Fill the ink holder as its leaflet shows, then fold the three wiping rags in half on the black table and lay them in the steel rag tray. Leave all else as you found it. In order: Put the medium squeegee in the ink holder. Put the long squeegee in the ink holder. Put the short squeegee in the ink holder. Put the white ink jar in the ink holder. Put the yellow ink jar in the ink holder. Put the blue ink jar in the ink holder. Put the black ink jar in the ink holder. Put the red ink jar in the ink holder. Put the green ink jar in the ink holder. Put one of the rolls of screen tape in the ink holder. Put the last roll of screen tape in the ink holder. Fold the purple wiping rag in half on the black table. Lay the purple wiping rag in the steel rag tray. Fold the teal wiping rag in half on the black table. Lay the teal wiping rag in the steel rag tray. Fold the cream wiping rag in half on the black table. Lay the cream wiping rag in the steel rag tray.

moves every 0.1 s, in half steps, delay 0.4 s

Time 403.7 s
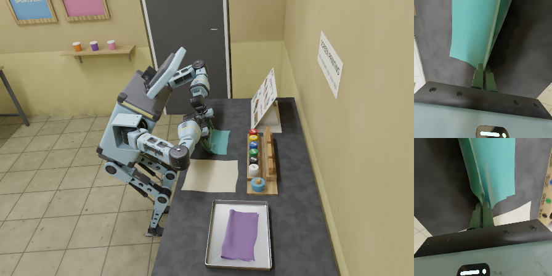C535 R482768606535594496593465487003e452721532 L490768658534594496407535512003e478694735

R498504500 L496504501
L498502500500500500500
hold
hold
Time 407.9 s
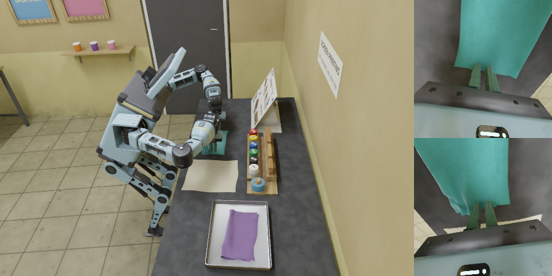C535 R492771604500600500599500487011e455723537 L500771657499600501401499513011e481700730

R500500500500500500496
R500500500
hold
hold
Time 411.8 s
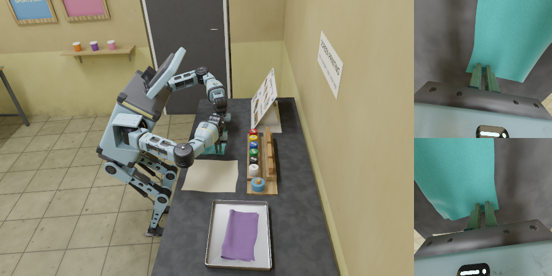C535 R499774604500600500599500487010e457724540 L508774656500600500401499513009e482703727

hold
R504502499 L502502500
R504500499 L502498502
R500494500500502500500 L498492502
R496488501500502500506 L494488501500502500507
R486486502 L484486502500502498500
R476486505500500500511 L472484504500500498514
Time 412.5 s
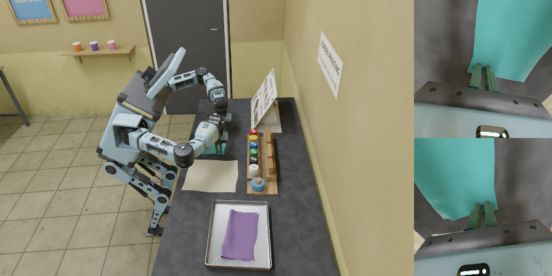C535 R499774604500600500599500487010e457724540 L508774656500600500401499513009e482703726

R467486506502500498500 L464484503
R463488507502500498507 L460488503500500498507
R462492505 L460492503
R463496507500500500504 L462494503500500500504
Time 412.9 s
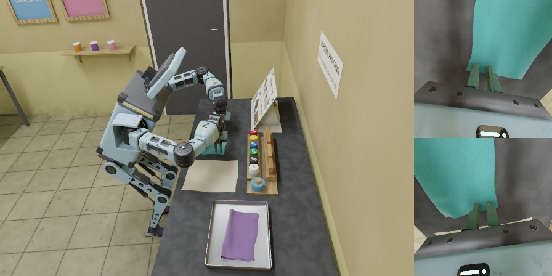C535 R499773604500600500599500486016e457724539 L508773656500600500401500514016e482702728

R465500507 L464498505500500500500
R466502504498500498505 L464502505500500498504
R468504504 L467506506e495490509
R470508504500500500504e495500493 L469508508500500500504e495494509
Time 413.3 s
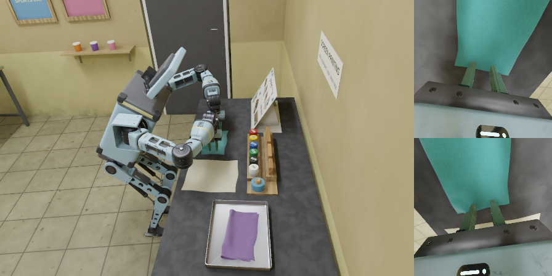C535 R491770605502600500599498486030e455723537 L498769657502600500401502514031e481699731

R472508504 L470508506
R472506504500500500500 L472506504
R478504503 L478504503500500498500
R486502502 L486502502
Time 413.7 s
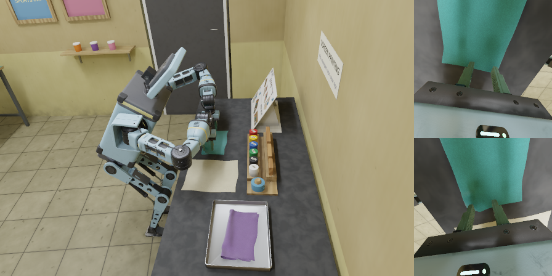C535 R483770607503600500599497486039e454724535 L491770658503600500401503514039e480698733

R494500501
L500500500500500502504
L500500500
L500500500500500500497
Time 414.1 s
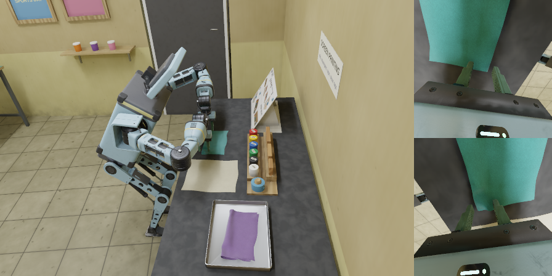C535 R478771607503600500599497486043e453724534 L485771659503600500401503514043e479698734

hold
hold
hold
R498504500 L500504500
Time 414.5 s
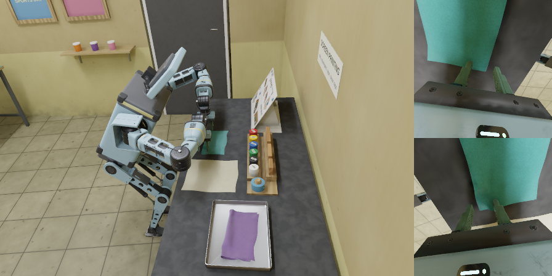C535 R476771607503600500599497486043e453724534 L484771659503600500401503514047e479698734

R496506501 L500510500
R496508501 L500512498
R496508501500500498500 L500510498
R498508500 L500508500
R500508500 L500508500
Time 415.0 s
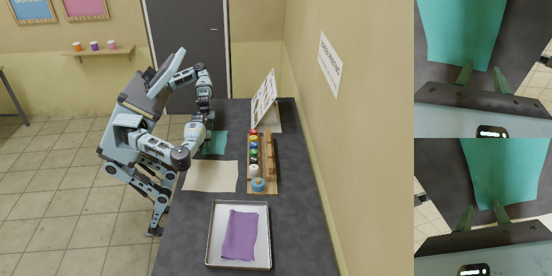C535 R476772607503600500599497486043e453724534 L484771659503600500401503514044e479698734

R500506500 L500508500
R500506500 L500508500
R500508500 L500506500
R500508500 L500506500
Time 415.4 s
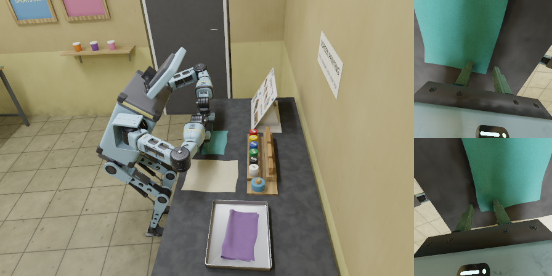C535 R476773607504600500599496486043e453725534 L484774659503600500401503514044e480700734

R500508500 L500508500
hold
hold
hold
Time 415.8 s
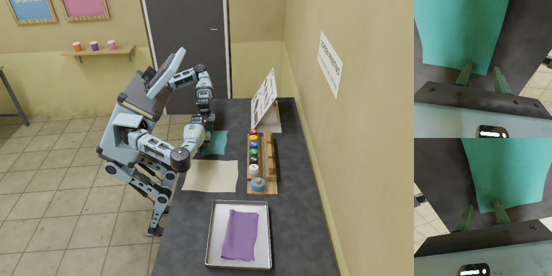C535 R476775608504600500599496486043e452726534 L484775659504600500401504514044e480700734

hold
L500506500
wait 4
R500506500 L500508500
hold
R502508500500500502496 L500506500500500502496
L502506500
R504508499500500502492 L504508499500500502495
R504506499
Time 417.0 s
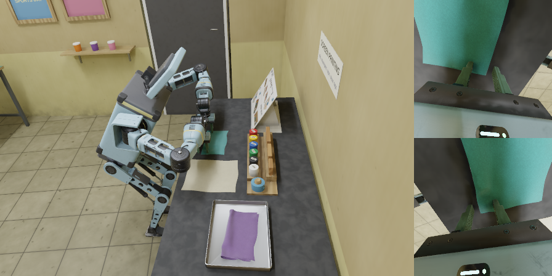C535 R476775608504600499599496486043e452726534 L484775659504600500401504514044e480700734

R502508500500500502496 L502506500500500502496
R504508499 L504508499
R502506500500500502496 L504508499500502502496
R504508499
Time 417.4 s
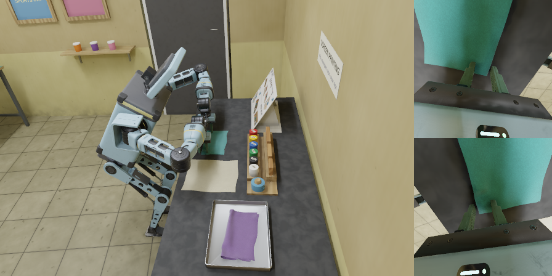C535 R476775607504600499599496486035e453726534 L485775659504600500401504513035e480700734

R504508499500498502495 L504506499500500502495
R504508499
R504508499500500502494 L506508499500500500494
R506506499
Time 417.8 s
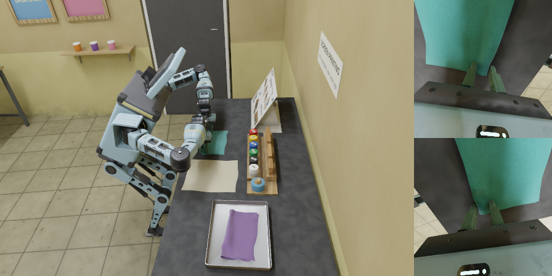C535 R477775607504600499599496486027e453726534 L486775659504600500401504514027e480701734

R508508499500500500494 L508508501500500502494
R508508499 L510506501
R508508497500500500495 L510508501500498500495
R510508497 L508508501
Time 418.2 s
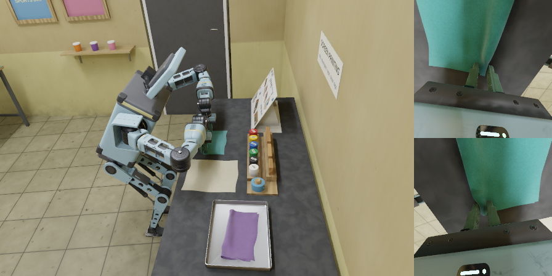C535 R477775607504600499599496487019e453726534 L486775658504600500401504514019e480701733

R509508495500500500497 L508508501500500500497
R509508495
R507508495 L506508501502500500495
hold
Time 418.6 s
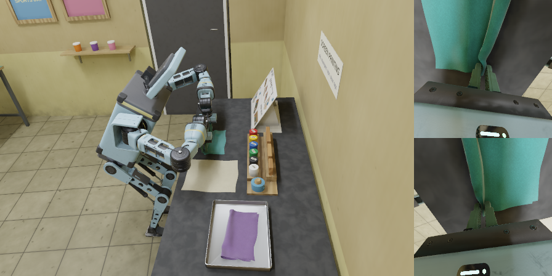C535 R478775608504600500599496487010e453726534 L487775658503600499401503514011e480701733

hold
R505506495
L504506501
R505508495
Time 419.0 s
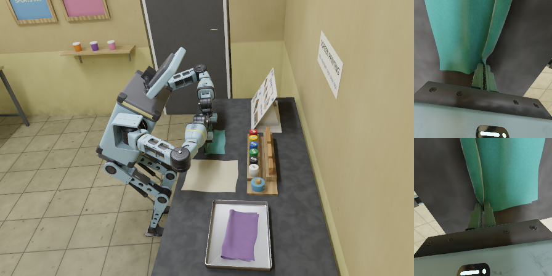C535 R479775608504600501599496487007e453726534 L487775658504600500401504514003e480701733

hold
L504508501
hold
hold
hold
hold
hold
hold
hold
L504506501
hold
L504508501
hold
hold
hold
hold
hold
hold
L504506501
hold
L504508501
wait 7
L504506501
hold
L504508501
hold
hold
hold
hold
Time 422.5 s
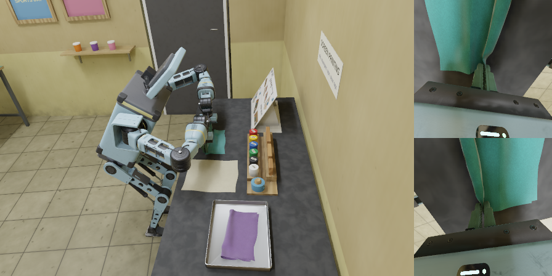C535 R479775608504600501599496487007e453726534 L488775658503600500401503514003e480701733

hold
hold
hold
L504506501
hold
L504508501
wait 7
R503506496498502500500 L504506501
R505504495 L504504501
R508500497 L506498501500498502500
R508496497498500502500 L508492501
R508486499498500502495 L510486501
R512476500 L510480499
R520470499 L518474496
R526468497 L526468495
R530466494 L530464494
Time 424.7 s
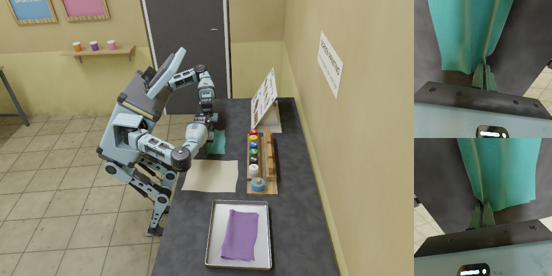C535 R480774607503600500599497486005e453726535 L488774658503600500401503513003e480701733

R535462493500500498500 L533462494500500498500
R537462493 L536462495
R538460495499500496500 L536460497499500496500
R538460495 L536460497
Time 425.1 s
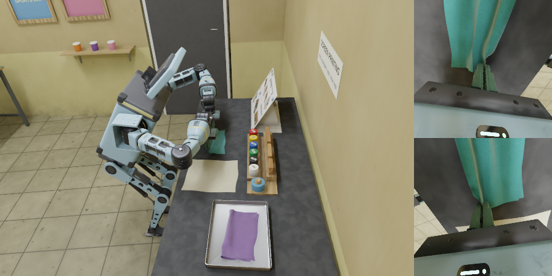C535 R484768607502600499599498486002e455723536 L492768657502600500401502513003e480699733

R538462495 L536462497500500498500
R540464495498500498500 L536462495500500498500e498482488
R539464493498500496500 L534462496499500496500e498476484
R535462493499500496500 L534462498
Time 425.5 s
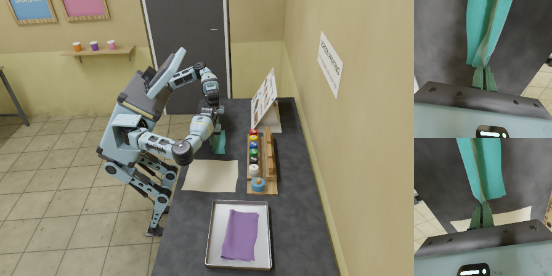C535 R492759606504600499599496486002e456718538 L500759656504600499401504513003e480695731

R533462494499500496500e505472511 L536460495499500496500
R536462495499500496500e504460512 L536462495
R536462495499500496500e502454512 L536462495501500496500
R535462493499500496500 L536460495
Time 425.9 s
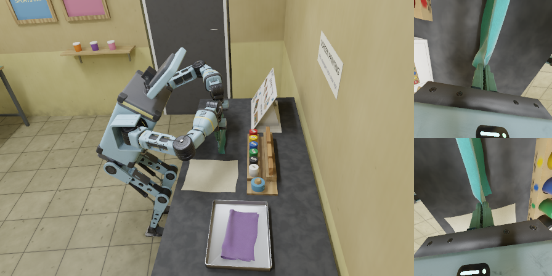C535 R501751604505600498599494486002e458713541 L508751655506600499401506513003e479691729

R535464493499500496500 L534462496499500496500
R536462495499500496500 L534464496499500496500
R534460498499500494500 L534464496499500496500
R532462498 L532464496499500496500
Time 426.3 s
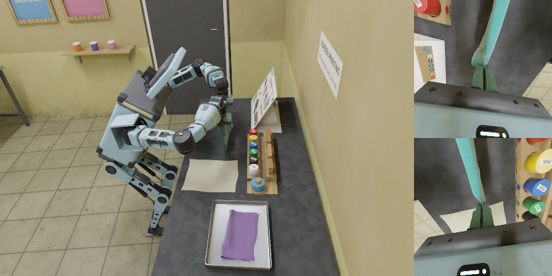C535 R509742603508600498599492486002e459705544 L516742654508600499401508513003e479688725

R530464498499500496500 L528466496499500494500
R524470499499500496500 L526470499
R520478497 L522476499
R514484498498500498500 L514484498500500498500
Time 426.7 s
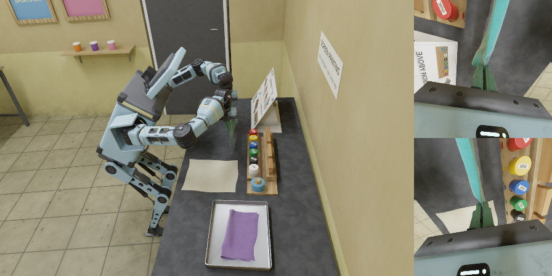C535 R516734602511599498598489486002e460701548 L523734653510599499401511513003e479686721

R510490499 L508492499
R504496499500500498500 L504496499
hold
R500500500
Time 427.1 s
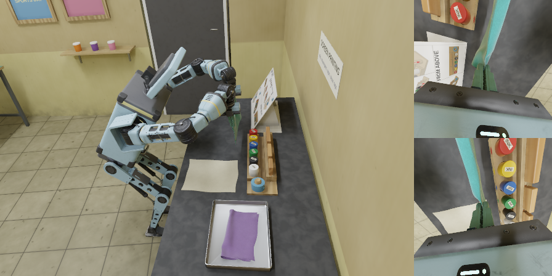C535 R521728602513599498598487487002e462697553 L528728653513599498402513513003e479684717

hold
hold
hold
hold
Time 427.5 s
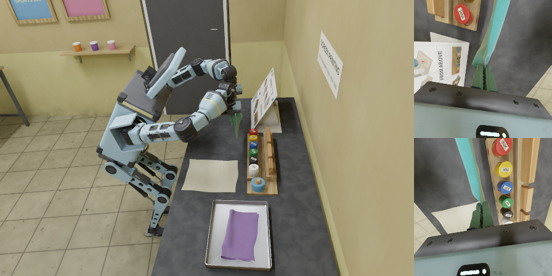C535 R523726602514599498598486487002e462696554 L530726653514599498402514513003e479683717

hold
hold
hold
hold
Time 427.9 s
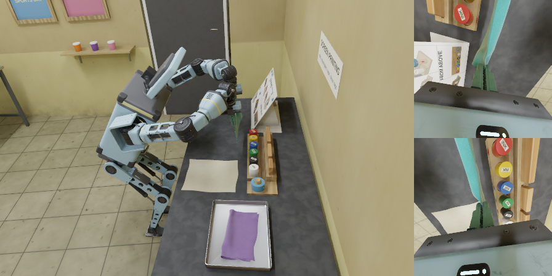C535 R523726602514599498598486486002e462696554 L530726652514599498402514513003e479683717

B500498500
B501496500
B501494500
B501492500
B501490500
B502488500
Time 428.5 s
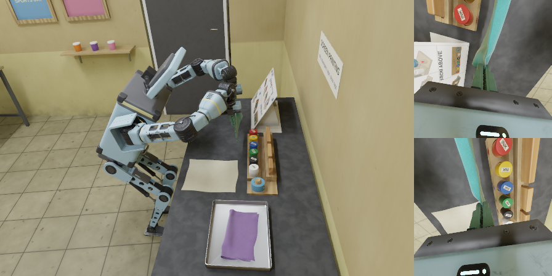C535 R523726601514599498598486487002e462696553 L530726652514599498402514513003e479683716

B502486500
B502484500
B502482500
B503481500
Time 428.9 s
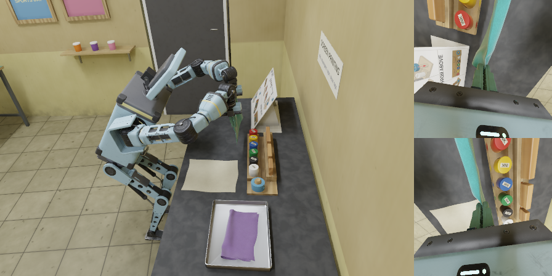C535 R523726597514599498598486487002e462696550 L530726648514599498402514513003e479683713

B503479500
B503477500
B503475500
B504474500
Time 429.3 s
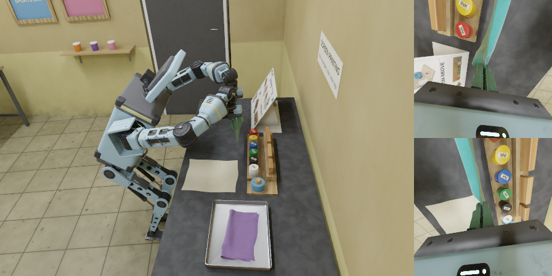C535 R523726590514599498598486487002e462696543 L530726641514599498402514513003e479683706

B504472500
B504471500
B504469500
B504468499
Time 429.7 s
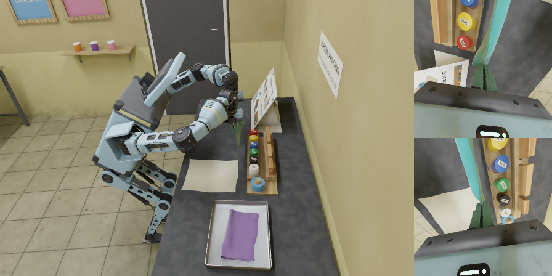C535 R523726579514599498598486486002e462696533 L530726630514599498402514513003e479683696

B505467499
B505466500
B505465500
B505464500
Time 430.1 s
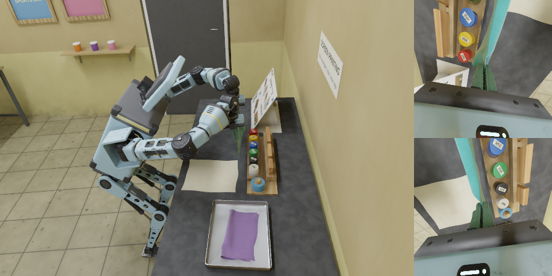C535 R523726566514599498598486486002e462696520 L530726617514599498402514513003e479683683

B505463500
B505462500
B505461500
B506461500
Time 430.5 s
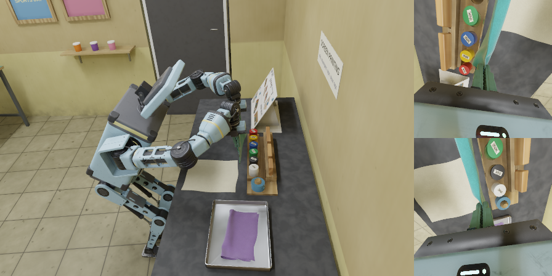C535 R524726550514599498598486486002e462696504 L530726601514599498402514513003e479683667

B506461500
B505461500
B505460500
B506460500
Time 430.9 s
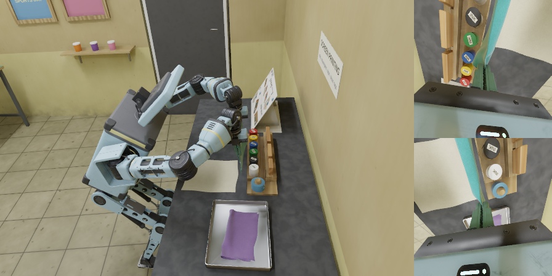C535 R524726533514599498598486486002e462696487 L530726584514599498402514513003e479683650

B506460500
B505460500
B505461500
B505461499
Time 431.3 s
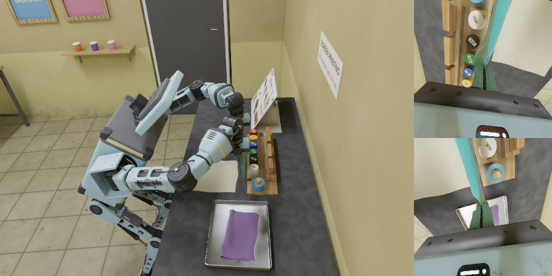C535 R524726515514599498598486486002e462696470 L530726566514599498402514513003e479683633

B506461499
B506462500
B505463500
B505463500
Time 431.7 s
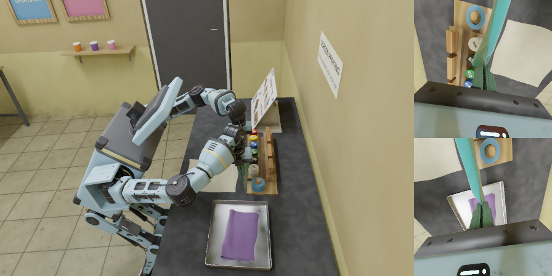C535 R524726497514599498598486486002e462696452 L531726548514599498402514513003e480683615

B505464500
B505465500
B505466500
B504467500
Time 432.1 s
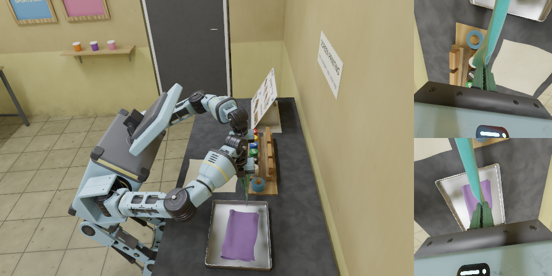C535 R524726482514599498598486486002e462696434 L531726533514599498402514513003e480683597

B504469500
B504470500
B504471500
B504472500
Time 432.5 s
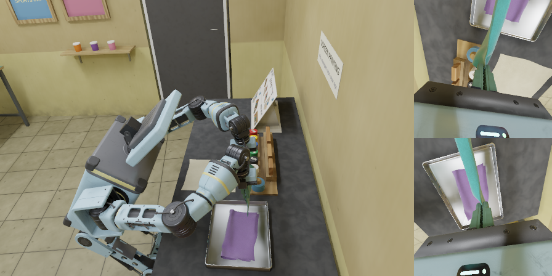C535 R524726465514599498598486486002e462696419 L531726515514599498402514513003e480683581

B504474500
B503476500
B503478500
B503480500
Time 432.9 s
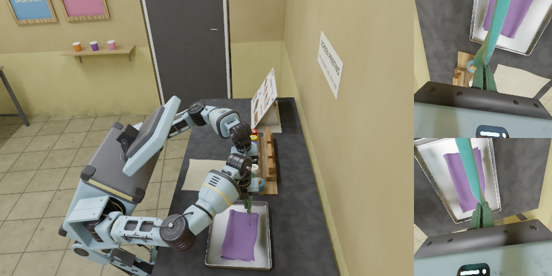C535 R524726451514599498598486486002e462696405 L531726502514599498402514513003e480683568

B503481500
B502483500
B502485500
B502487500
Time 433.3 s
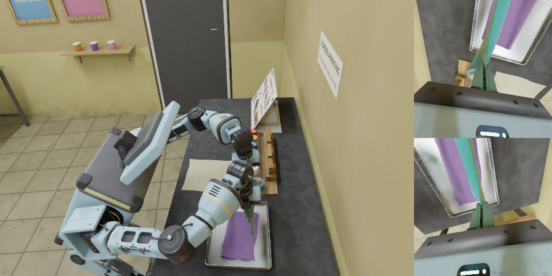C535 R524726441514599498598486486002e462696394 L531726491514599498402514513003e480683557

B502488500
B501490500
B501493500
B500495500
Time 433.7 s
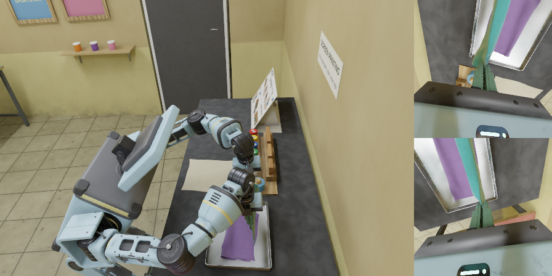C535 R524726433514599498598486486002e462696386 L531726484514599498402514513003e480683549

hold
hold
hold
hold
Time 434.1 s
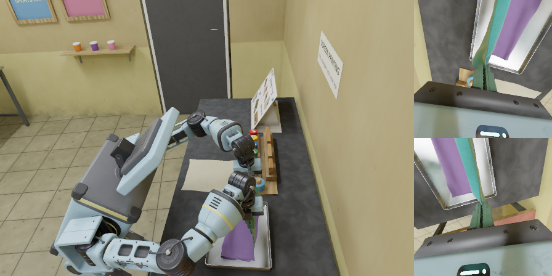C535 R524726429514599498598486486002e462696382 L531726480514599498402514513003e480683545

hold
hold
hold
R502504500 L502504500
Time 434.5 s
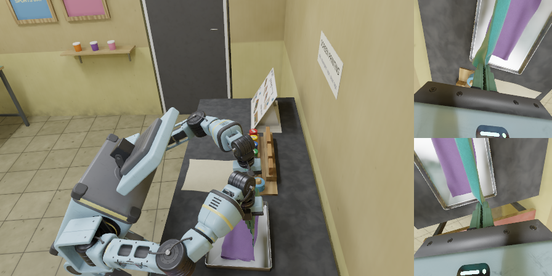C535 R524726429514599498598486486002e462696381 L531726480514599498402514513003e480683544

R504510501 L504510501
R508520501 L506518503
R510526501 L508524503
R510530503 L510532503
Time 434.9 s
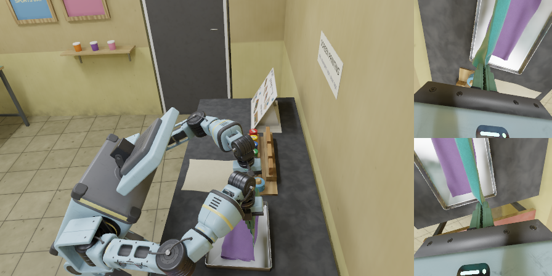C535 R524726429514599498598486486002e462696381 L531726480514599498402514513003e480683544

R510534503 L512536502
R508534503 L508536503
R506532501502498498500 L504532501
R498530502 L498530502500500498500
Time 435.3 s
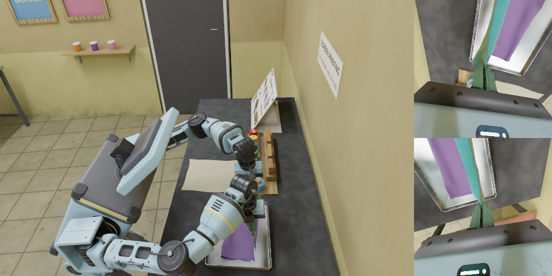C535 R526731429514599498598486486002e463698382 L532730480513599498402514513003e481685544

R492526501500500498500 L492528503
R486524502499500496500 L486524502500500498500
R482524502499500496500 L482522500499500496500
R478522501499500496500 L478520503499500496500
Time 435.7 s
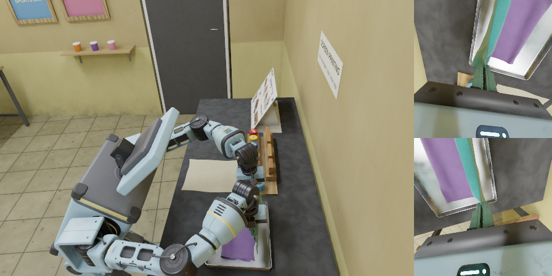C535 R527737430514599498598486487002e464702381 L534737481514599498402514513003e482689545

R476518503499500496500 L476518503499500496500
R476518503499500496500e494504483 L474516503499500496500
R474518503499500496500e491502481 L474516503499500496500e494496519
R472518502499500496500 L472518504499500496500
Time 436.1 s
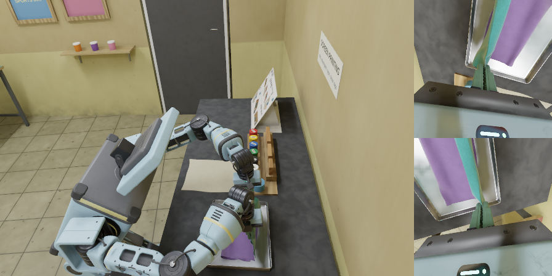C535 R525743430516599498598483487002e463706378 L531743481516599498402516513003e482691548

R472520502499500496500 L472520504499500494500
R472522502499500496500 L472524504499500494500
R472522504499500494500 L472524504499500496500
R470526504499500494500 L471524506499500496500
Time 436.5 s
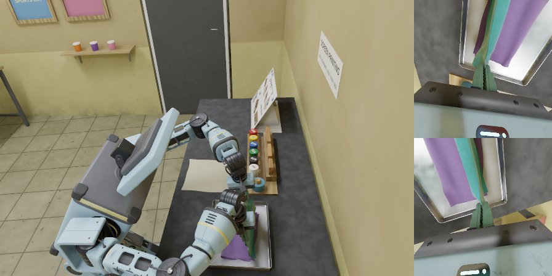C535 R518747431520598497597480487002e461708373 L525747482519598497403520513003e481691553

R471526506499500494500 L471524506499500494500
R471524506499500494500 L472524504499500494500
R470526504499500494500 L472524504501500494500
R472524502499500494500 L472522506501500494500
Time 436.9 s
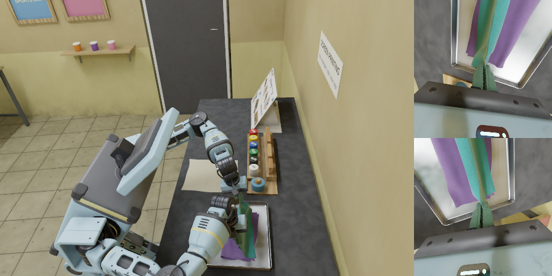C535 R512752432524597497596476487002e459710369 L519752483523597497404524513003e480692557

R476522501499500494500 L474522503499500494500
R476520503499500496500 L476522503
R476520503499500496500 L476520503499500496500
R478518503499500496500 L476520503499500494500
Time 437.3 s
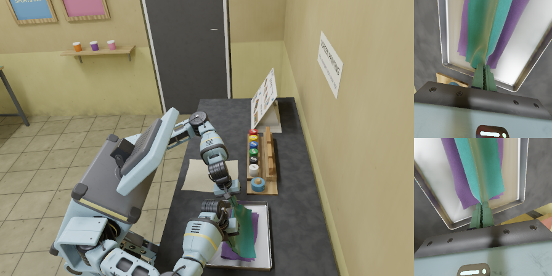C535 R505758433529596496595471487002e457714366 L512758484528596497405528513003e480693560

R478518503499500496500 L476520503499500494500
R476520505499500494500 L478520505499500496500
R476520505e498504498 L478518505499500496500e500500502
R480518503499500496500 L480516503499500496500
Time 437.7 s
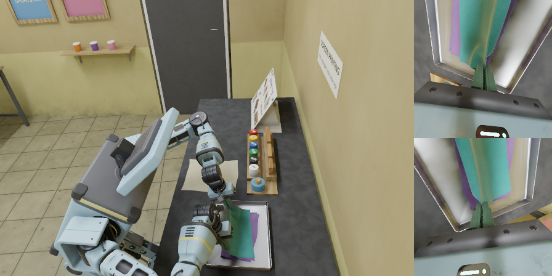C535 R500763433532595496594467487002e455716364 L507762484532595496406532513003e480695562

R484514502499500496500 L484512500499500496500
R488512502 L488510502
R492506499500500498500 L492506501
L496504501
